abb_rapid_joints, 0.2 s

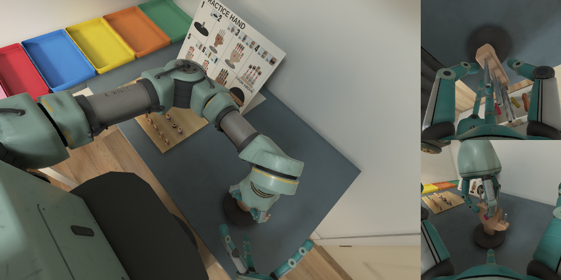R joints -26 42 -11 140 48 -12 108, 357 -147 164, 76 64 0, 56 -66 -50, 142, tips 0 -109 127, 96 55 129, -96 55 129. L joints 78 4 -83 104 -144 116 61, 410 -84 130, 8 -8 -99, 100 3 7, 51, tips 0 42 147, 24 -18 145, -24 -18 145. Torso joints 361. Base. Camera 199 -54 690, 38 29 -88, 75 -65 11
T_ROB_R: MoveAbsJ [-26.3,41.6,-10.8,140.5,48.4,-11.5,108.1], vmax, fine, tool0;
T_ROB_R: g_MoveTo 142.1;
T_ROB_R: Set_thumb [0.0,-109.1,127.4];
T_ROB_R: Set_index [95.6,55.3,128.6];
T_ROB_R: Set_middle [-95.6,55.2,128.6];
T_ROB_L: MoveAbsJ [77.8,4.2,-83.4,103.8,-144.2,115.8,60.6], vmax, fine, tool0;
T_ROB_L: g_MoveTo 51.4;
T_ROB_L: Set_thumb [0.0,41.5,146.6];
T_ROB_L: Set_index [23.7,-18.2,144.9];
T_ROB_L: Set_middle [-23.8,-17.9,144.7];
Set_torso [361.1];
Set_base [0.0,0.0,0.0];

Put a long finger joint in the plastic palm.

T_ROB_R: Set_thumb [0.0,-109.2,127.3];
T_ROB_R: Set_index [95.3,55.0,128.9];
T_ROB_R: Set_middle [-95.3,55.0,128.9];
T_ROB_L: g_MoveTo 78.4;
T_ROB_L: Set_thumb [0.0,47.7,146.7];
T_ROB_L: Set_index [39.7,-23.9,146.6];
T_ROB_L: Set_middle [-39.9,-24.1,146.4];
Set_base [-0.1,0.1,0.0];
